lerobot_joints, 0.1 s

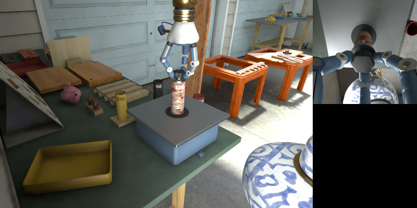R joints 5 13 22 99 -5 69 135, 470 100 141, 0 0 -100, -45 -89 0, 30, tips 0 -29 146, 19 11 146, -16 9 146. Torso joints 505. Camera 39 538 357, 69 -55 -47, -62 -78 0
{"j1.pos": 5.2, "j2.pos": 13.3, "j3.pos": 22.3, "j4.pos": 98.8, "j5.pos": -5.4, "j6.pos": 69.1, "j7.pos": 135.1, "grip.pos": 21, "thumb_x.pos": 0.0, "thumb_y.pos": -29.0, "thumb_z.pos": 146.1, "index_x.pos": 19.2, "index_y.pos": 11.4, "index_z.pos": 146.3, "middle_x.pos": -15.6, "middle_y.pos": 9.0, "middle_z.pos": 146.0, "t1.pos": 504.5}

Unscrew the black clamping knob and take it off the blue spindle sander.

{"j1.pos": 5.4, "j2.pos": 13.6, "j3.pos": 22.8, "j4.pos": 98.4, "j5.pos": -5.6, "j6.pos": 69.4, "j7.pos": 131.4, "grip.pos": 10, "thumb_x.pos": 0.0, "thumb_y.pos": -11.0, "thumb_z.pos": 139.1, "index_x.pos": -2.8, "index_y.pos": -1.6, "index_z.pos": 134.3, "middle_x.pos": 5.4, "middle_y.pos": -3.0, "middle_z.pos": 133.0, "t1.pos": 504.6}
